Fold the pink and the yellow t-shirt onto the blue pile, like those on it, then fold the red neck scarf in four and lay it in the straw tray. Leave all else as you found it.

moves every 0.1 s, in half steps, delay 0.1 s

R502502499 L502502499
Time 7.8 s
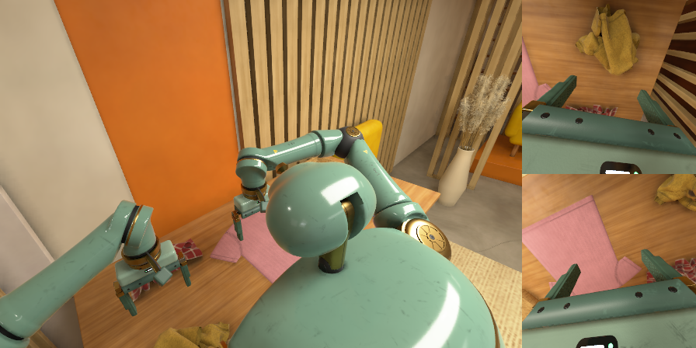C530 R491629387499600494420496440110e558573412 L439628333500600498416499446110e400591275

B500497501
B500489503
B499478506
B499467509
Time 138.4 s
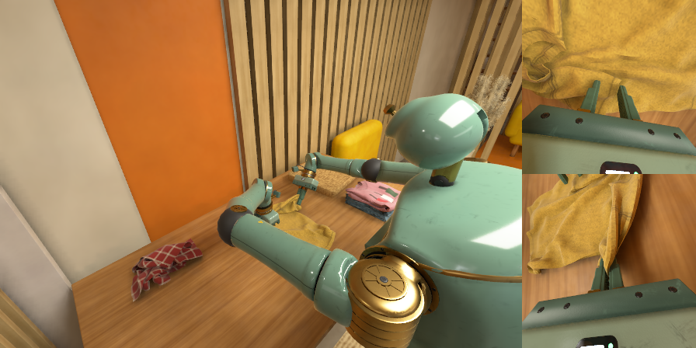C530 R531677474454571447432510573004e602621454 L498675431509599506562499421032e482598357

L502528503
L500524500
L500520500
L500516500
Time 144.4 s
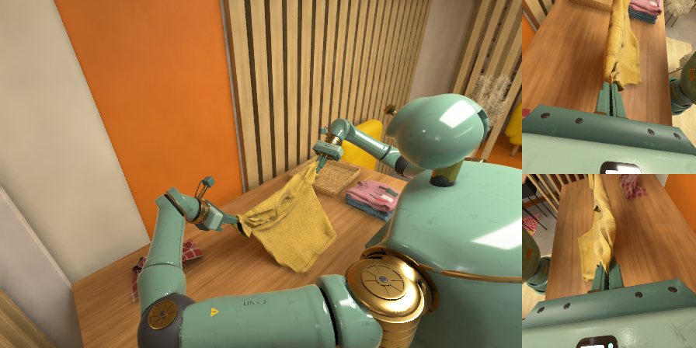C530 R547623460437558448433493574004e637619460 L475620397557565550566501425002e463593296

R528434480 L515434472505500494500
R528434480 L516434471504500492500
R525436480498500501500 L516434471
R524436478498500504500 L516434471503500498500e504474482
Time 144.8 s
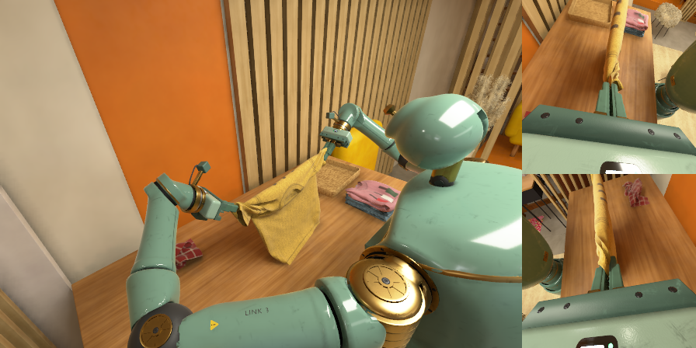C530 R552607456437558448433493574004e639612462 L478603391560560553566500425002e464589291

R525436480498500504500 L516436471503500498500e507474478
R525436477497498502500 L518438470502502496500
R525434477497498502500 L518438470502502496500
R524436478497500502500e492474506 L518440473
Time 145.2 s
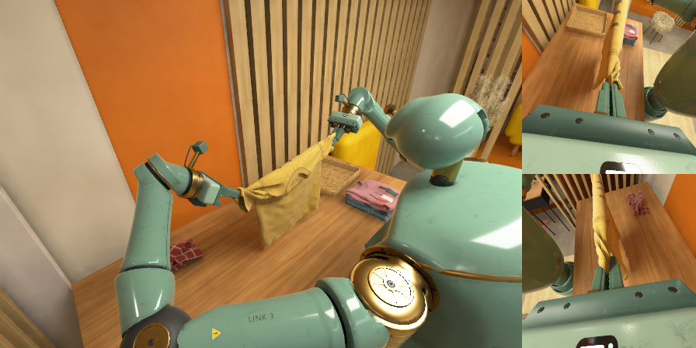C530 R557592452436556448433492574004e640607463 L481589385561559553565501424002e465585288

R525436477498500504500e492474506 L519438472503500498500
R528440478498500504500e493470505 L520440473503500498500
R520466486 L512468482
L505496494
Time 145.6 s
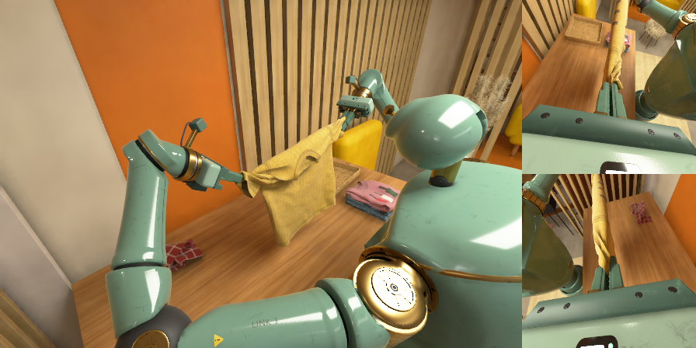C530 R563575447435554447433492574004e638600464 L486572378562556555565501424002e466580286

hold
L498510501
hold
hold
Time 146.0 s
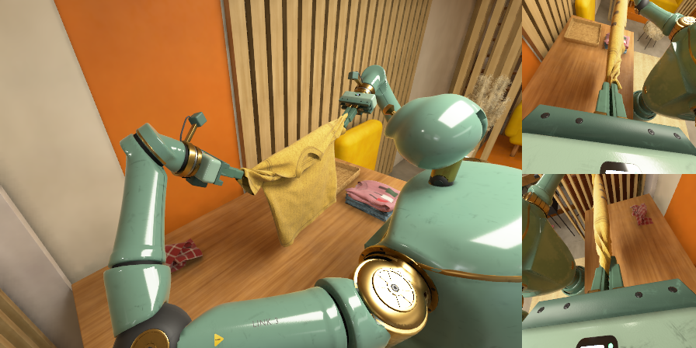C530 R563575447435554446433493574004e638600464 L486572378562556554565501424002e466580286

hold
hold
hold
hold
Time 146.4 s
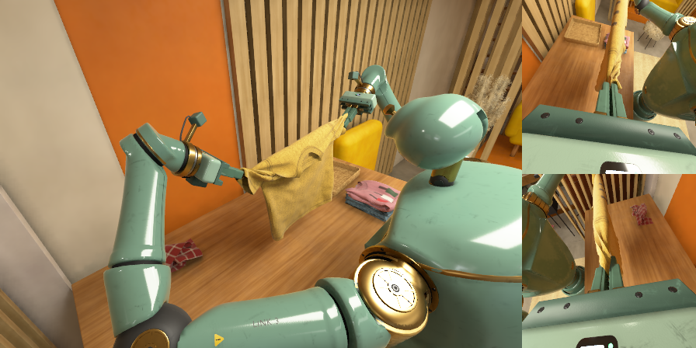C530 R563575447435554446433493574004e638600464 L486572378562556554565501424002e466580286

hold
hold
hold
hold
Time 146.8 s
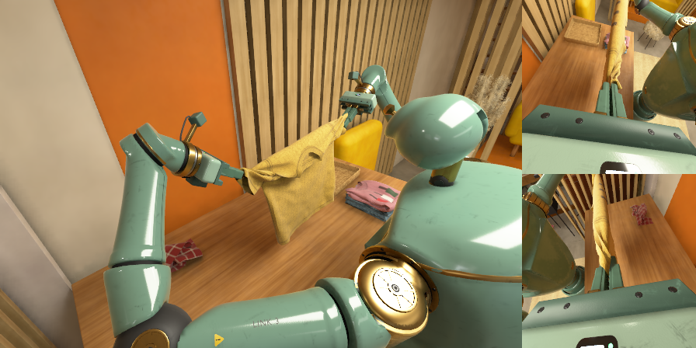C530 R563575447435554446433493574004e638600464 L486572378562556554565501424002e466580286

hold
hold
hold
hold
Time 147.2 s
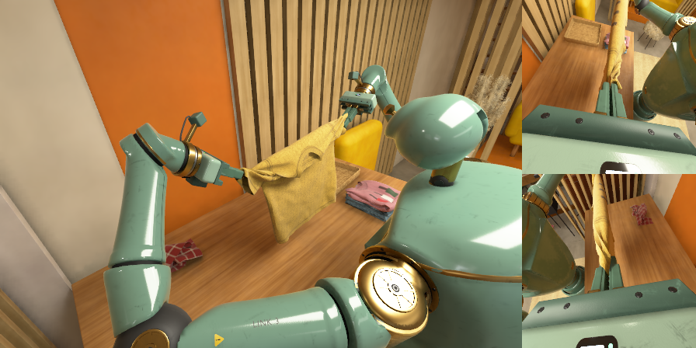C530 R563575447435554446433492574004e638600464 L486572378562556554565501424002e466580286

hold
hold
hold
hold
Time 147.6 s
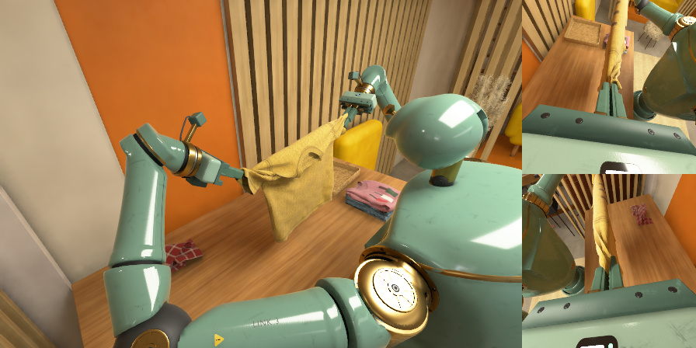C530 R563575446435554446433492574004e638600464 L486572378562556554565501424002e466580286

hold
hold
hold
hold
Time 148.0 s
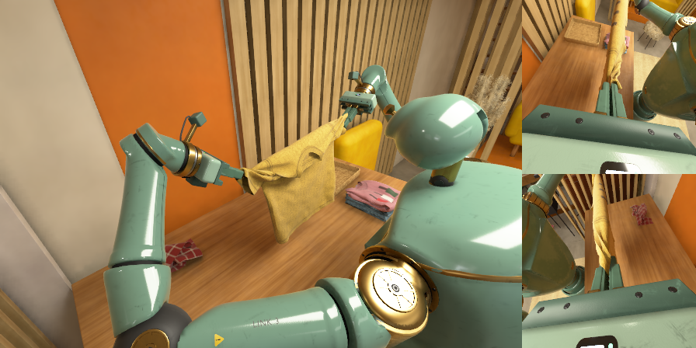C530 R563575446435554446433492574004e638600464 L486572378562556554565501424002e466580286

hold
hold
hold
hold
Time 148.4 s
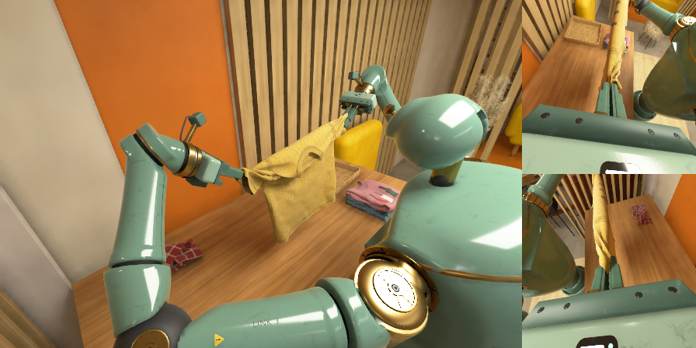C530 R563575446435554446433492574004e638600464 L486572378562556554565501424002e466580286

hold
hold
hold
hold
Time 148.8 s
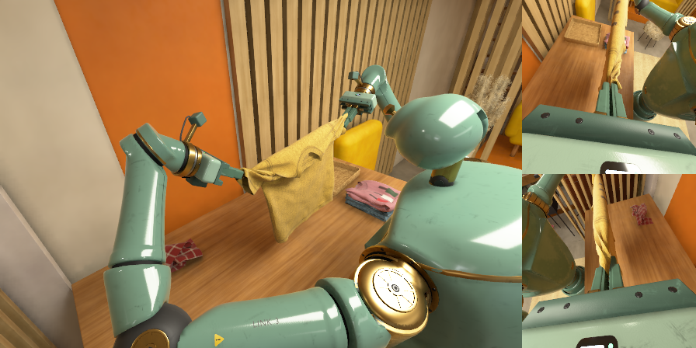C530 R563575446435554446433492574004e638600464 L486572378562556554565501424002e466580286

R525512473 L526512471
R549514445 L549516445
R558514437 L557514435
R553516440 L554516437
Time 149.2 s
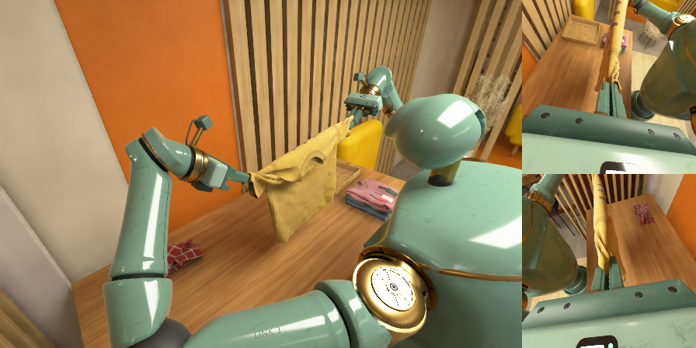C530 R570575439434554447434492574004e645604463 L493572371562556555566501425002e469583277

R548520446 L548518446
R547520449499498498500e525522490 L546518448
R547520449494498495500 L548520446494502495500
R547524449489498491500 L548522446490500490500
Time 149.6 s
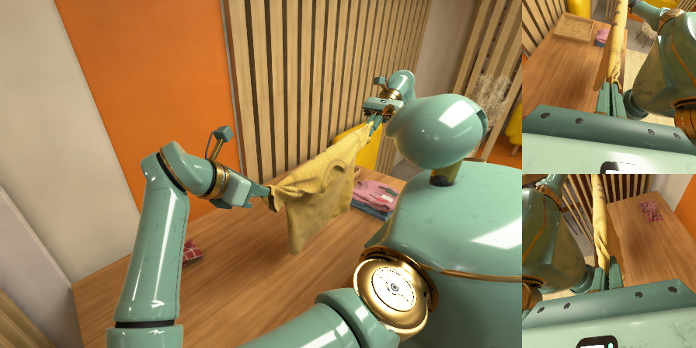C530 R579577429434554447434492574004e650608461 L502574361562556555566501425002e473585268

R545528453489498491500 L543528450487500489500
R544532454489498488500 L541532454487502489500
R533536464489498488500 L531534464487502489500
R520538476487500489500 L520538476487500489500
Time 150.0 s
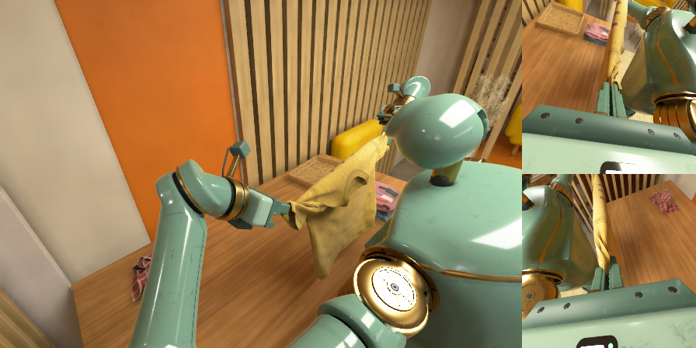C530 R589581418438554442433503574004e655613458 L512578350566555551565490425002e479588259

R505542497490502490500e506532488 L504544495490496493500
R489548515493506490500 L488550514491494494500
R475556530494508492500 L472556530491492494500
R465560544495508493500 L460558541492492496500
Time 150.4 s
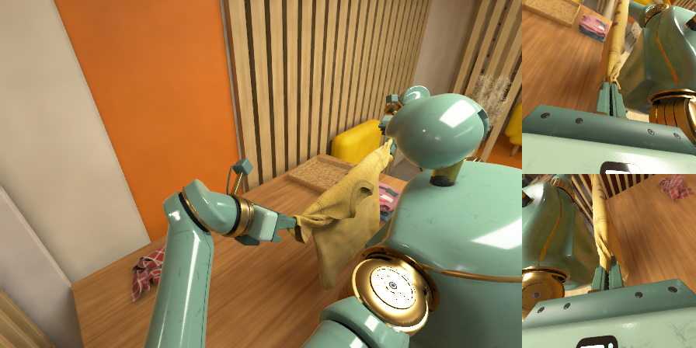C530 R590590418441554440436514575004e658621455 L512587350569555548566479428002e480590256

R459562549494510492500 L458560547492490496500
R456560548494512492500 L456562548492490496500
R458556547494514492500 L458558544491488494500
R459556546491516491500 L460556543488484494500
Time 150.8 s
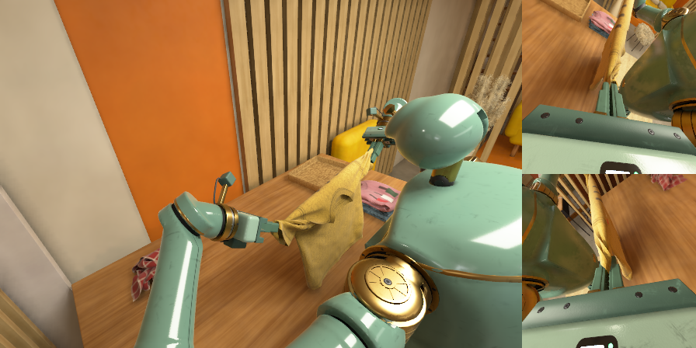C530 R580601428440554441442522579004e658623453 L502599360568554549570472434002e476590263

R460554548491516491500e487516499 L460556543488482494500
R460552551490518490500e481514501 L459554546490482493500e484500529
R459552549490518490500e481510501 L458552547490482493500
R459554546493518490500e481510501 L456552546488482494500
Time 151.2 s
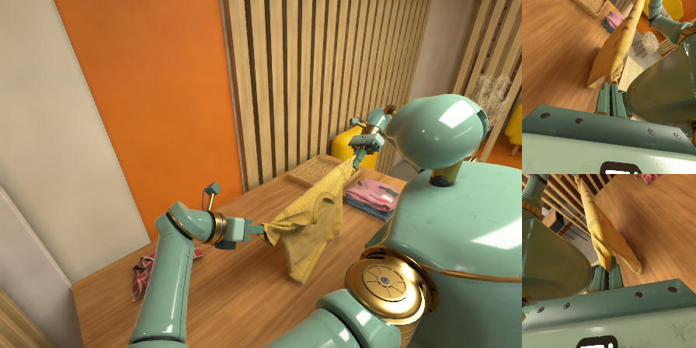C530 R572610437438555444453531582004e656626453 L494608369566555552574463444002e472591268

R459558546493518490500 L458556544488482494500
R459560546490518490500 L456558546487482492500
R460562548487520485500 L455564547485480489500
R457566550484520482500 L456570548481480487500
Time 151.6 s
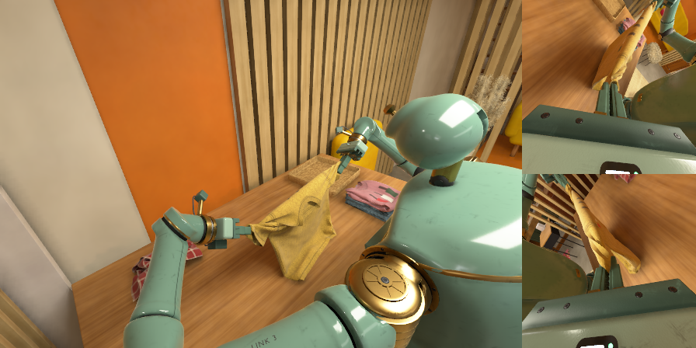C530 R562622448436556448468542585004e650629454 L483620381563556555578452460002e467593279

R453572551483522480500 L454574550478478486500
R453576551483522480500 L454578552478478486500
R455578551483522480500 L457578550478478486500
R458578552482522478500e448510503 L459578549475478486500
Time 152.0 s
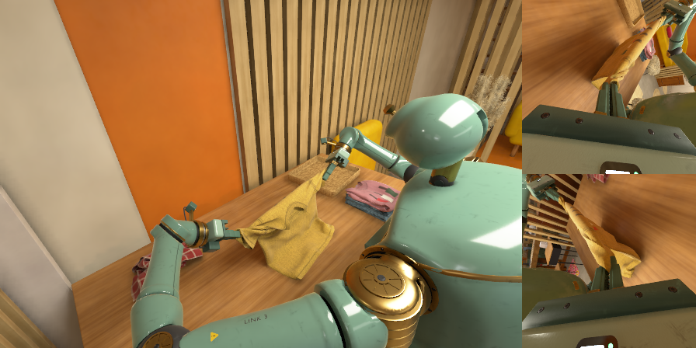C530 R553635458437559449485555582004e643630454 L474634390561557555576439478002e465597289

R464572545484522477500 L462574547475478486500
R465568540485522479500 L466568541478478486500
R467562533487520482500 L469562536482480488500
R470558531490518485500 L470558534484482492500
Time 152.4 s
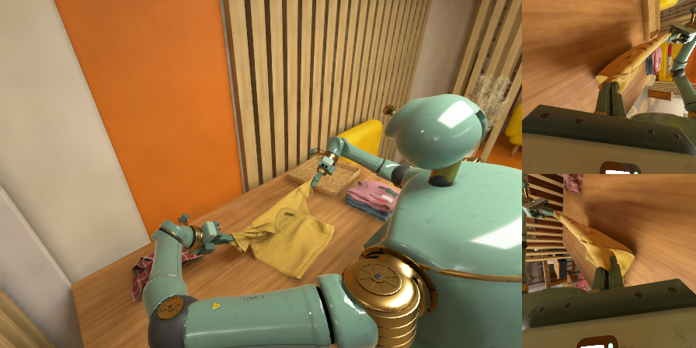C530 R543651469439563451510567573004e629631455 L464650401560560554569428504002e463603307

R473558531491516487500 L470556531485484493500
R476556529490516485500 L474556529485484493500
R475552527491516484500 L475554527484484492500
R476550525492516486500 L477552523484484492500
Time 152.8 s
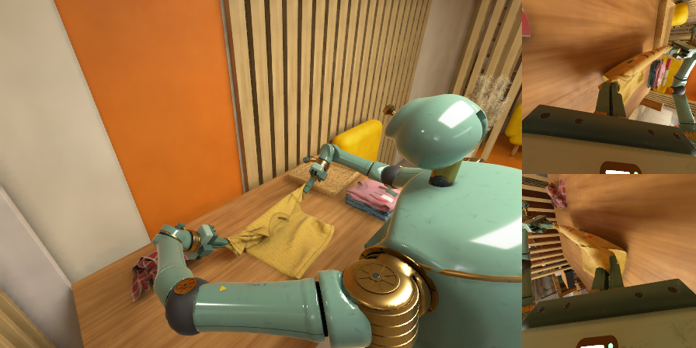C530 R537660474441565452524571566004e622630455 L459660407558562554564425518002e465606316

R477548523491516487500 L481550521485484493500
R481546521490516485500 L482546520485484493500
R483544517491514484500 L484544519483486493500
R488540514492514486500 L486540515485486493500
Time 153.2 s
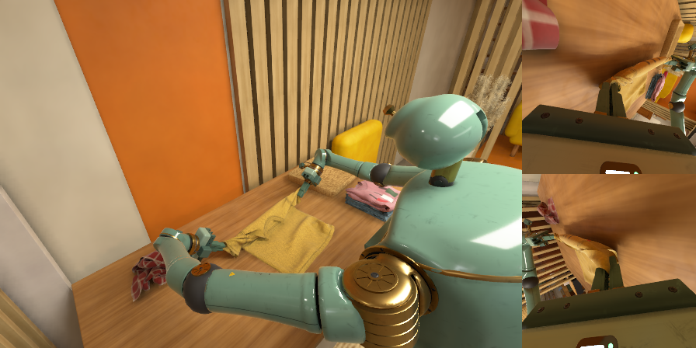C530 R532670480443568454541572556004e607625454 L453671412556564553554424536002e470612332

R495528506 L493526510492492496500
R498514501500502497500
L502508499498500501500
hold
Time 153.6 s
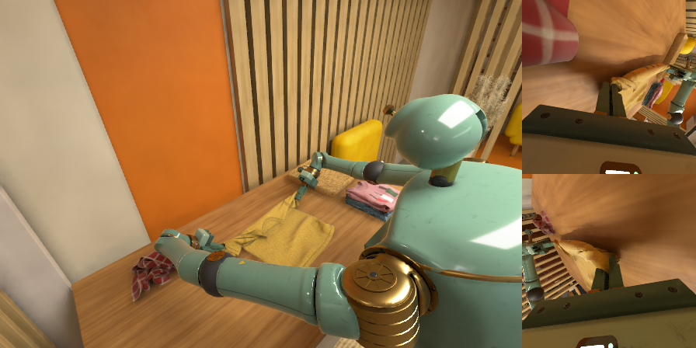C530 R530674481444570455547571552004e604624454 L452674414555565552550424542002e473614337

hold
hold
R503508500500502500515 L499508498500500500514
R503508500500502500509 L499508498500500500510
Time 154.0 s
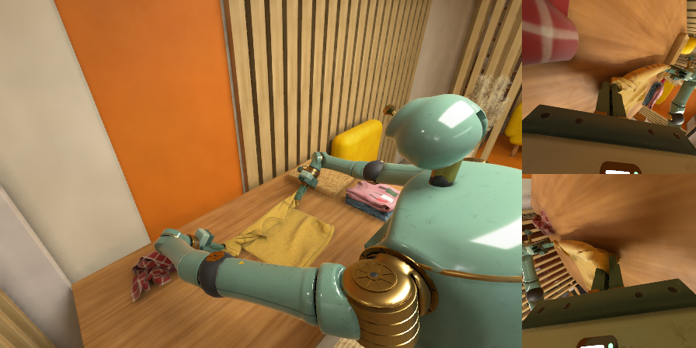C530 R530674481444570455547571552004e604623454 L452674414555566551550425543002e472614337

L500508497
R502508499
R502508499500500500512 L500508497500500500513
R503506500
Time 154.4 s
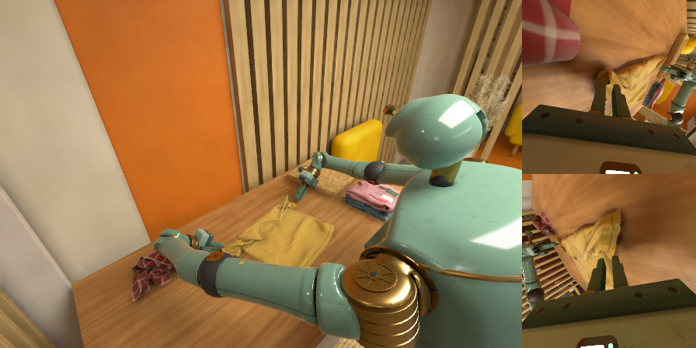C530 R530674481444570455548571552013e605624454 L452674414555566551550425543012e472614337

R508502504500500500510 L495504493500500500514
R516492513 L484492484
R525482521500500500504 L475478476500500500504
R529474524 L474470474
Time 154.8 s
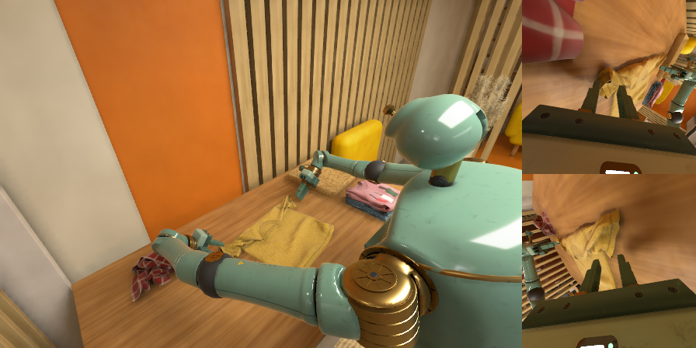C530 R533671484444570455548571551035e606622455 L449672411555566551550425543035e471612335

R527468520503496500500 L478470476502502503500
R515472507511486502500 L490474485504512512500
R507476495520478503500 L501480492506522518500
R507482490522474504500 L511480492508526521500
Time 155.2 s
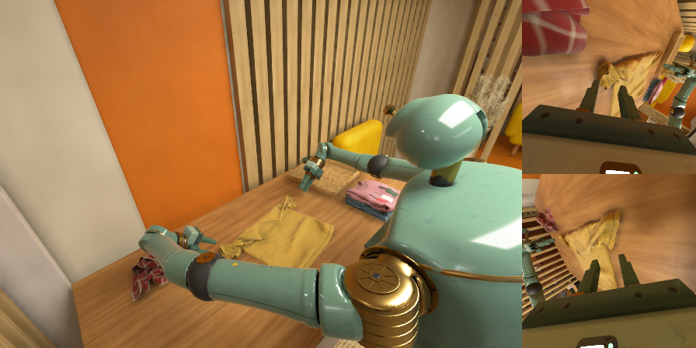C530 R537664487446571456545569556035e609619457 L445664407554568550555427540035e469607331

R510480486523474505500 L514478488506526523500e485460469
R512478479522474507500e530508504 L518476484506526523500
R515480477521474505500 L523478484508526521500
R516482474522476504500 L524482483507526520500
